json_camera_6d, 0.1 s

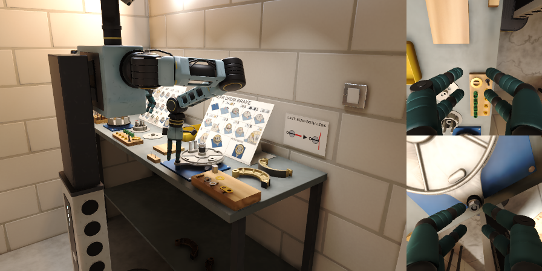R -128 87 1290, -11 95 28, 10 29 -95, 23, tips 19 -20 131, 19 20 131, -19 19 131, -19 -19 131. L -301 -127 1555, -1 96 29, -81 16 -57, 32, tips 19 24 131, 19 -24 131, -19 -24 131, -19 23 131. Base. Camera 527, 0 -96 -29
{"right": {"position": [-0.128, 0.087, 1.290], "rotation": [0.989, 0.071, 0.129, 0.103, 0.289, -0.952], "gripper": 0.023, "thumb": [0.019, -0.020, 0.131], "index": [0.019, 0.020, 0.131], "middle": [-0.019, 0.019, 0.131], "ring": [-0.019, -0.019, 0.131]}, "left": {"position": [-0.301, -0.127, 1.555], "rotation": [0.589, 0.237, -0.772, -0.808, 0.163, -0.567], "gripper": 0.032, "thumb": [0.019, 0.024, 0.131], "index": [0.019, -0.024, 0.131], "middle": [-0.019, -0.024, 0.131], "ring": [-0.019, 0.023, 0.131]}, "base": [0.000, 0.000, 0.000]}

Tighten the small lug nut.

{"right": {"position": [-0.127, 0.087, 1.288], "rotation": [0.972, 0.042, 0.230, 0.209, 0.284, -0.936], "gripper": 0.024, "thumb": [0.019, -0.020, 0.131], "index": [0.019, 0.019, 0.131], "middle": [-0.019, 0.019, 0.131], "ring": [-0.019, -0.019, 0.131]}, "left": {"position": [-0.301, -0.127, 1.555], "rotation": [0.589, 0.238, -0.772, -0.808, 0.163, -0.566], "gripper": 0.032, "thumb": [0.018, 0.024, 0.131], "index": [0.019, -0.024, 0.131], "middle": [-0.019, -0.024, 0.131], "ring": [-0.019, 0.024, 0.131]}, "base": [0.000, 0.000, 0.000]}
